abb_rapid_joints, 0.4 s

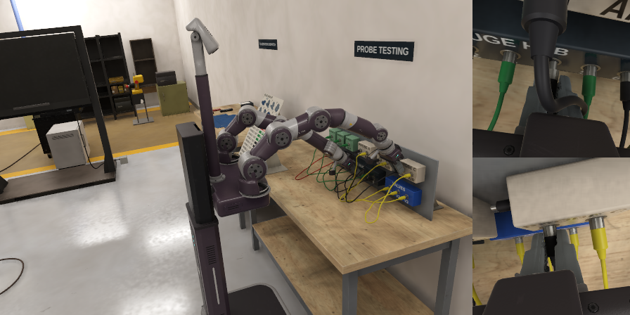R joints 8 46 16 55 8 31 -14, 696 -264 210, 53 0 -85, 1 -100 0, 13. L joints -20 44 56 27 -56 17 69, 682 17 95, 71 -1 -71, 0 -100 0, 13. Torso joints 735. Base. Camera -326 -1415 867, 24 90 -35, 95 -29 -10
T_ROB_R: MoveAbsJ [8.1,45.7,16.4,55.3,8.3,31.3,-14.4], vmax, fine, tool0;
T_ROB_R: g_MoveTo 13.2;
T_ROB_L: MoveAbsJ [-19.9,44.4,56.1,26.8,-55.7,16.5,69.0], vmax, fine, tool0;
T_ROB_L: g_MoveTo 13.1;
Set_torso [734.6];
Set_base [0.0,0.0,0.0];

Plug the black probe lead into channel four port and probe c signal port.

T_ROB_R: MoveAbsJ [8.2,42.8,18.4,58.4,9.6,27.9,-15.7], vmax, fine, tool0;
T_ROB_R: g_MoveTo 0.2;
T_ROB_L: MoveAbsJ [-19.7,45.8,55.0,25.7,-55.9,16.6,68.9], vmax, fine, tool0;
T_ROB_L: g_MoveTo 0.2;
Set_base [0.1,0.0,0.0];
